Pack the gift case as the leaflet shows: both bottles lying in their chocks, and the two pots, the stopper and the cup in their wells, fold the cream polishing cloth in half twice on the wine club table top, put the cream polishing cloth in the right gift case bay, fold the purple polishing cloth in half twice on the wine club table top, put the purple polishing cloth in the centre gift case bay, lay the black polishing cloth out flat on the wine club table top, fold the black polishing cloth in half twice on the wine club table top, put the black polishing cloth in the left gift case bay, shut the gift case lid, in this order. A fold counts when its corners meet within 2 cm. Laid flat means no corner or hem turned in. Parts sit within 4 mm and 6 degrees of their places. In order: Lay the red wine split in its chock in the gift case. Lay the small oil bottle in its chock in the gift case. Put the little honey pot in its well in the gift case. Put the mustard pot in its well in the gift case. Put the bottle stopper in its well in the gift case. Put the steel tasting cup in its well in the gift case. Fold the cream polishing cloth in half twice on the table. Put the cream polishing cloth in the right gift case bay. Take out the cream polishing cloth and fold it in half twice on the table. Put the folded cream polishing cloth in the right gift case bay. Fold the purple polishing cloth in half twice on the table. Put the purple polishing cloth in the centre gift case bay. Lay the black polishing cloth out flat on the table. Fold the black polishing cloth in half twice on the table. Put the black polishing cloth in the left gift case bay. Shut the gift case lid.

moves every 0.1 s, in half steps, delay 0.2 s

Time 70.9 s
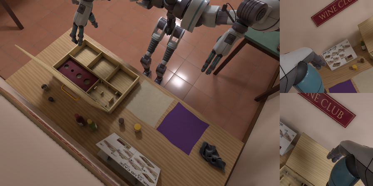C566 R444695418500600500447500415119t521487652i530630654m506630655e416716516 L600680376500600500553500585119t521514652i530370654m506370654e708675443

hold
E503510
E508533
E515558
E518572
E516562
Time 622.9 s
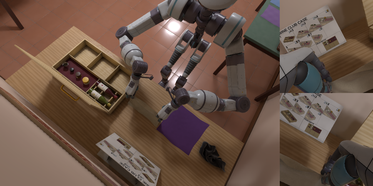C566 R510812380507600495440501420000t521548654i531565655m506563655e490799507 L559811343491599506560501580000t521454653i531436655m506441654e693784360

R515476521500500497500 L519478519501500502500
R514480522 L519480519
R515480521499500498500 L517478520
R515480521499500498500 L515478521501500502500e515486497
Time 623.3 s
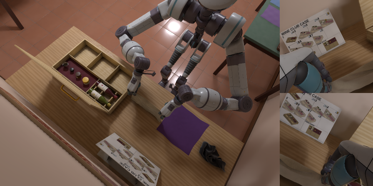C566 R513807384508600494440500420000t521548654i531565655m506563655e489798509 L563807347490599507560500580000t521454653i531436655m506441654e697783360

R515478521 L518478521
R516480518 L519480519503500500500
R513484515499500498500 L513484515
R509490508 L507490510
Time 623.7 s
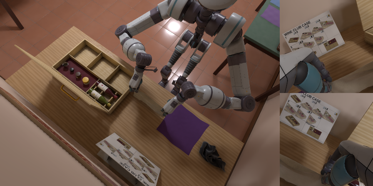C566 R516802389509599493439500420000t521548654i531565655m506563655e488798511 L567802351489599507560501580000t521454653i531436655m506441654e700781360

R504496505
hold
hold
hold
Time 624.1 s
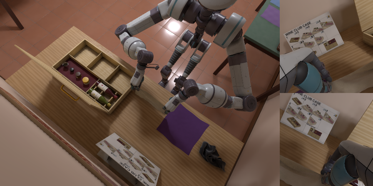C566 R519800391510599493439500420000t521548654i531565655m506563655e488797511 L569800353489599509560500580000t521454653i531436655m506441654e701780359

hold
hold
hold
hold
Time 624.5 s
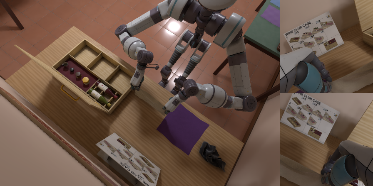C566 R519800391510599493440500420000t521548654i531564655m506563655e488797511 L569800353489599509560500580000t521454653i531436655m506441654e701780359

hold
hold
hold
hold
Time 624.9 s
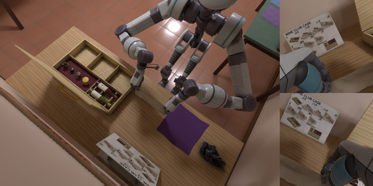C566 R519800391510599493440500420000t521548654i531564655m506563655e488797511 L569800353489599509560500580000t521454653i531436655m506441654e701780359

hold
hold
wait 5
R505504506498500501500 L506504508498500501500
R511506515498500504500 L509508516495500504500
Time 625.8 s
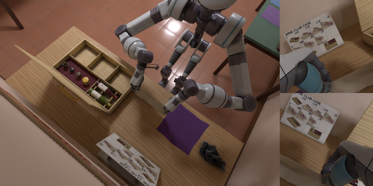C566 R519800391510599493440500420000t521548654i531564655m506563655e488797511 L569800353489599509560500580000t521454653i531436655m506441654e701780359

R518510524496500505500e498502524 L515512524492500503500
R521512529495500506500 L517514530492500503500
R522516533495500506500 L518516531492500503500
R521516532496500508500 L515516531492500503500
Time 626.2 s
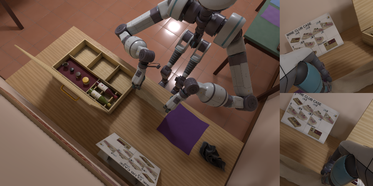C566 R521801394507599491439497420000t521548654i531564655m506563655e488798514 L571802356487599505560504580000t521454653i531436655m506441654e704781361

R515516524498500507500 L513518525492500503500
R509518513 L507520517494500499500
R499522498504500499500 L498524501502500496500
R492526486508500494500 L489526488508500494500
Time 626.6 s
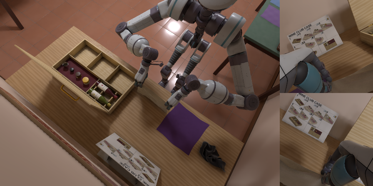C566 R524805400502599488440492421000t521548654i531564655m506563655e489800520 L574805362485599500559509580000t521454653i531436655m506441654e708783363

R485528476511498492500 L485528479510500493500
R483526473511498492500 L483524477510502493500e479498491
R481524474511498492500 L483522477511502492500e476496491
R481524474510500493500 L482522476511502492500
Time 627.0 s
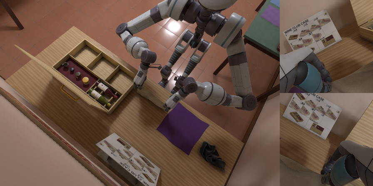C566 R523810397506600494440499420000t521548654i531564655m506563655e490801519 L572810360489599504560503580000t521454653i531436655m506441654e706785363

R481522474510500493500 L480522473510502493500
R481526474510500493500 L479524471510502493500
R480524473508498491500 L480522473510500493500
R480522473508498491500 L480522473511500492500
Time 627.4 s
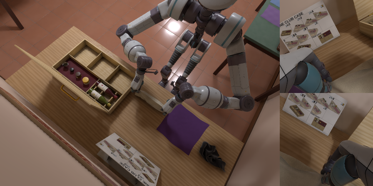C566 R519815392512599502441508420000t521548654i531564655m506563655e490801514 L568815355495599512561493579000t521454653i531436655m506441654e701785362

R480522473510498493500 L478522474510502493500
R478522474511500492500e500492473 L478524474510502493500
R480524473511500492500 L479524475510502493500
R479522471510500493500 L480524473510500493500
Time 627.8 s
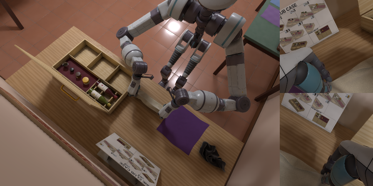C566 R515820387517598509443518420000t521548654i531565655m506563655e491801508 L564820350501598520561484577000t521454653i531436655m506441654e694786361

R480524473510498493500 L480524473510500493500
R480522473510498493500 L480522473511502492500
R480522473510500493500 L480520473511502492500
R478524474511500492500 L477522472511502492500
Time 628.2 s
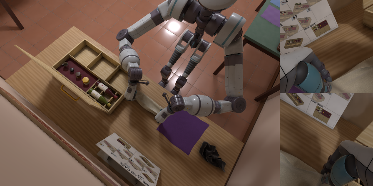C566 R511825381523596517445527421000t521548654i531565655m506563655e492800502 L560825345507596527560474575000t521454653i531436655m506441654e687786360

R480524473511498492500 L477522472510502490500
R480522473511498492500 L477522472510502490500
R481522474511498492500 L480522473510500493500e458492494
R479522475511500492500 L480524473511500492500
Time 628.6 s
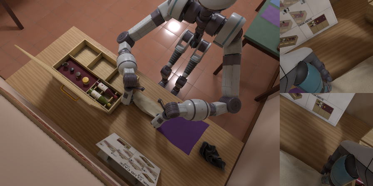C566 R507829376529592525447537424000t521548654i531565655m506563655e493798494 L556829339514593535560464572000t521454653i531436655m506441654e678786359

R478522474510500493500 L479520471511502492500
R479524475510500493500 L479522475510502493500
R483518477508500494500 L483518480508502494500
R488510484505498496500 L489512485504500495500
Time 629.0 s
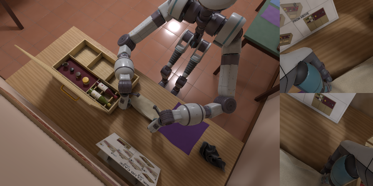C566 R503834371534588533450547427000t521548654i531565655m506563655e495797486 L552834334520588543558454568000t521454653i531436655m506441654e668785358

L495506494
R499502498500500500500 L502502499500500500500
L501498502
hold
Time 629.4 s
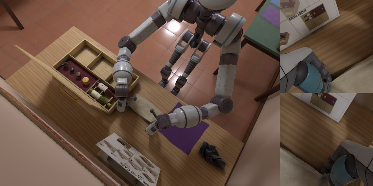C566 R501836368536586536452551428000t521548654i531565655m506563655e497795481 L550836332523586545556450566000t521454653i531436655m506441654e662785358

hold
hold
hold
hold
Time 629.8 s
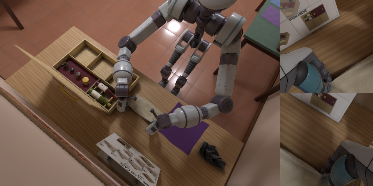C566 R501836368536586536452551428000t521548654i531565655m506563655e497795481 L550836332522586546557451566000t521454653i531436655m506441654e663785358

hold
R499498498 L498500497
R496498495t501514495i499489496m500496497 L495500494t501488497i499508498m500501499
R494496492t501507497i499496498m500500498 L494498492t501494499i499501499m500495500
R494496492t501504499i499499499m500501499 L497498492t500497499i499498499m500493500
R495496494t500500499i499504499m500505500 L497496492t500501499i500493499m500490500
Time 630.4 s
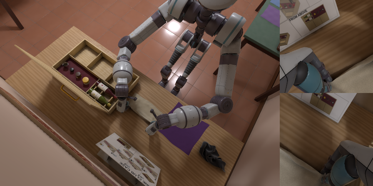C566 R501836368536586536452551428000t521548654i531565655m506563655e497795481 L550836331522586546557451566000t521454653i530436655m506440654e662785358

R495496494t501502499i499501499m500503500 L494496492t501499500i500497499m500495500
R495498494t501498499i499504499m500506500 L492496493t501503501i500494500m500495501
R495498494t501493499i500508499m500507500 L494498495t500506500i500494500m500494500
Rt501488500i500513499m500509500 L496500495t500509500i500492500m500491500
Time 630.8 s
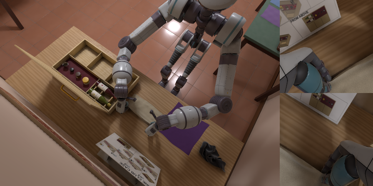C566 R500835366536586536452551428000t521549653i530567655m506567654e497794479 L549835329522586546557450566002t521453653i530431654m506431654e661784358

Rt500488500i500511500m500510500 Lt500511500i500491500m500490500
Rt500489501i500509501m500510500 Lt500510500i500491500m500491500
hold
Rt500497500
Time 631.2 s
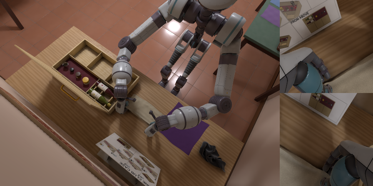C566 R500835366536586536452551428021t522537653i529580654m506578654e497794478 L548835329522586546557451566021t521462653i530422654m506421654e659784358

hold
R499498498 L500498500t500502500i500499500m500498500
R495490494495496504500t500498500i500502500m500502500 L495488496497504502500i500498500m500497500
R491478487492494506500 L491476492492506506500t500502500
R489466485487490509500t500495500i500505500m500505500 L486466488487510509500t500504500i500495500m500496500
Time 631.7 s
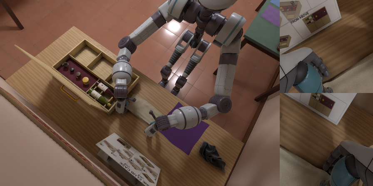C566 R499835366536586536452551428030t522533653i529583655m506583654e497794478 L548835329522586546557451566030t521467653i530417654m506417654e660784358

R492462486484486509500t500498500i500501500m500501500 L489466488485514511500t500503500i500498500m500498500
R500468493483478510500t500496500i500504500m500504500 L494470492485522511500t500505500i500495500m500496500
R508476504484474509500t500499500i500501500m500501500e481494529 L503478498487526512500t500502500i500498500m500498500
R515480511484472509500t500495500i500505500m500505500 L507484502487528512500t500505500i500496500m500496500
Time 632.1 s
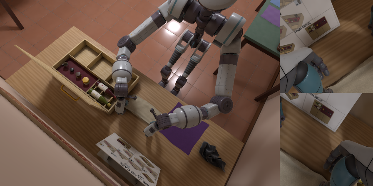C566 R497829362529590531455542421037t521529653i530587655m506587654e495792479 L546829326520591537564459565038t521471653i530413654m506413654e661782357

R516480515483470507500t500498500i500501500m500501500 L512488503487530512500t500502500i500499500m500498500
R519484516485470506500t500495500i500504500m500504500 L512488506488530511500t501505500i500496500m500496500
R517488517486470508500t500499500i500501500m500501500 L514490505488530511500t501502500i500498500m500498500e540496498
R519488516486470508500t500495500i500505500m500504500 L511490505489530513500t500505500i500495500m500496500
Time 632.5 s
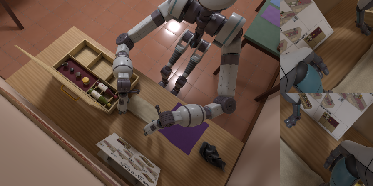C566 R499824364517595525469529409044t521526653i530590655m506590654e492792485 L546825326519595524579471554045t521475653i530409654m506409654e667781356

R517488517486470508500t500499500i500501500m500501500 L513490501487528512500t500502500i500498500m500498500
R519486516485472506500t500496500i500504500m500504500 L512490503487528512500t500504500i500496500m500496500
R517486517485472506500t500499500i500501500m500501500 L512490503488530511500t500501500i500499500m500498500
R517488517488470504500t500495500i500504500m500504500 L512494506493530510500t500504500i500497500m500496500
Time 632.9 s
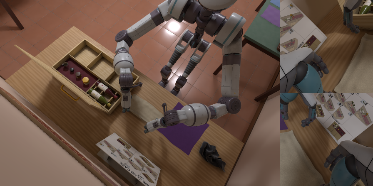C566 R502822367506598517488518402050t521523653i530593655m506593655e490793493 L549823326514598511591482538053t521479653i530405654m506405654e674781356

R519490519490468503500t500499500i500501500m500501500 L510494507494532509500t500502500i500499500m500499500
R519494519493466500500t500496500i500504500m500504500 L510496507499532508500t500503500i500497500m500498500
R520498520496466498500t500499500i500501500m500501500 L509498508502534506500
R520498520496466495500t500497500i500503500m500503500 L509498508501534504500m500498500
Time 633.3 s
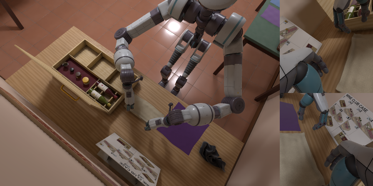C566 R506819370499600508509508401056t521520653i530596655m506596655e488793499 L551822327508600501598492518059t521481653i530403654m506402654e681781356

R521500522496466495500t500499500i500501500m500501500 L509498508501534504500t500501500
R521498522496466498500t500497500i500502500m500502500 L509498508501534504500t500501500i500499500
R521498522496466498500t500499500m500501500 L509498508502534503500t500502500i500498500m500499500
R523498521496466498500t501498500i500502500m500502500 L507498510502532503500
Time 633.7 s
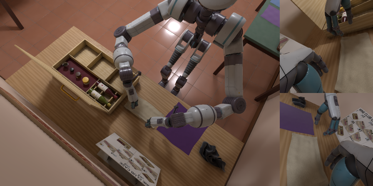C566 R510819374499600504533504406061t521518653i530598655m506599655e487793503 L553821328504600500600496494062t521483653i530401654m506400654e683781356

R520498520498468497500m500501500 L507498510501532504500e495494496
R516498515498474497500 L506500508501526504500
R510498510499484498500t500499500 L504498505501518502500
R506500505500492497500
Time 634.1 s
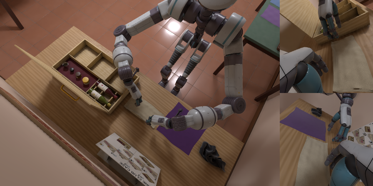C566 R515818378499600501555501417064t521516653i530600655m506600655e486793505 L554821331501600499596499470065t521484653i530399654m506400654e682781356

hold
hold
hold
hold
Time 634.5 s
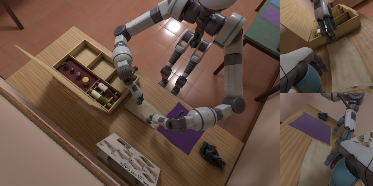C566 R516818380500600500562500421065t522515653i530600655m506600655e486793506 L554820331500600500593500463065t521485653i530399654m506400654e681780356

R510504497500496500500 L492504506500504500500
R521508495500492500500 L481508514500508500500
R531512492500490500500 L468510524500510500500
R536514491500488500500 L461510528500512500500
R540514490500486500500 L459512532500514500500
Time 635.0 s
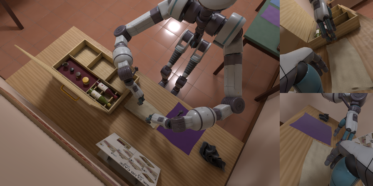C566 R519819379500600500564500423065t522515653i530600655m506600655e487793504 L553821333500600500592500460065t521485653i530399654m506400654e679781356

R542516489500486500500 L459514532500514500500
R540516490500486500500 L461514531500514500500
R541516492500486500500 L459514532501512502500
R538518492500486500500 L459514532501512502500
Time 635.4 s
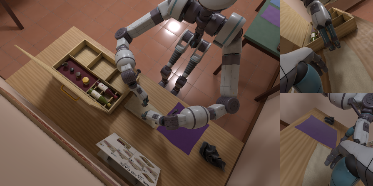C566 R526821377500600500570500429065t522515653i530600655m506600655e489795500 L545824339500600500588500452065t521485653i530399654m506400654e671783357

R536522491500488500500 L461516531500512500500e460502502
R532528489500490500500 L462520530500510500500
R531532488500494500500 L466524528500508500500
R527534485500496500500 L468528528500506500500
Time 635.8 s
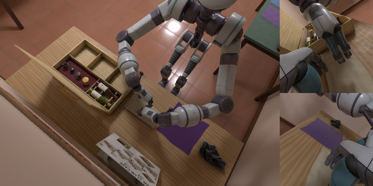C566 R534825375500600500577500436065t522515653i530600655m506600655e492797496 L536827345500600500583500444065t521485653i530399654m506400654e662785358

R525534487500496500500 L472528526
R519528489e507504490 L478524521500502500500
R514518492e504500492 L485518513
R506506495498500501500e502500496 L493508508
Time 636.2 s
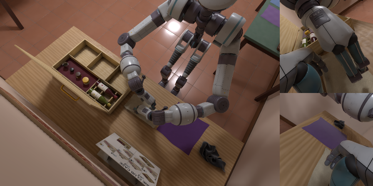C566 R540832373500600500579500439065t522515653i530600655m506600655e495801492 L530832351500600500581500441065t521485653i530399654m506400654e656787360

L498504504
hold
hold
hold
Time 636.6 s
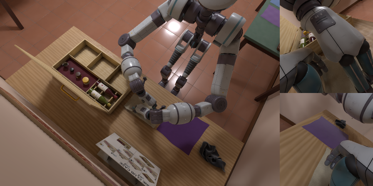C566 R542835372499600500580501440065t522515653i530600655m506600655e496801491 L528835353500600500580500440065t521485653i530399654m506400654e654788361

hold
R500506500 L498506501
R500514500 L497516502
R500524500 L496526505
R498526501 L495528504
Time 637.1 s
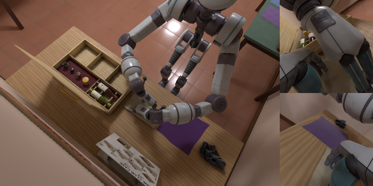C566 R542835372499600500580501440065t522515653i530600655m506600655e496801492 L528835353500600500580500440065t521485653i530399654m506400654e654788361

R498522501 L497524502
R500512500 L498514501
R500508500 L500508500
hold
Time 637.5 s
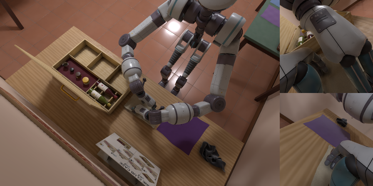C566 R542840372500600500580500440065t522515653i530600655m506600654e497803493 L527840354500600501580500440065t521485653i530399654m506400654e653790362

Lm500499501
Rm500501500 Lt501499501i499500501
Lm500498501
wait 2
Rt500501500
hold
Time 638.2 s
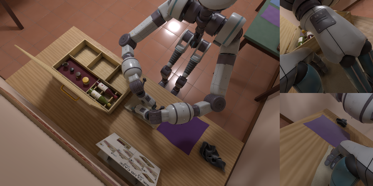C566 R542840372500600500580500439065t521515653i530600655m506600654e497803493 L527840354500600500580500440065t521485654i529400655m506400655e653790362

Lm501498501
Ri501501500 L500508497499500498500
Rt500501501m500501501 Lt502499500
Li500500499m500498500
Lt501500499m500497500
Ri500501500
Rt500503499i499497500m500497500 Lt500497499i500503500m500503500
Rt500504499i499495500m500495500 Lt500495500i500505500m500504500
R500508500503500500500
Rt500504500i500495500m500495500 Lt499495500i500505500m500504500
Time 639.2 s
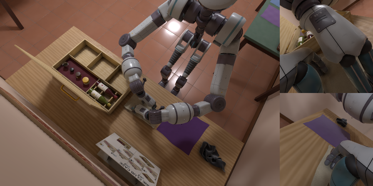C566 R542840372499600500580500439064t521516654i530600654m506600655e497803493 L527840354500600500580500440064t522484653i530400654m506400654e653790362

Rt500504500i500495500m500495500 Li500504500m500504500
Rt500504500i500495500m500495500 Li500504500m500504500
R497506500502500503500t500504500i500495500m500495500 L502508499498500497500t500497500i500504500m500504500
R497508500t500504500i500495500m500495500 Lt500497500i500504500m500504500
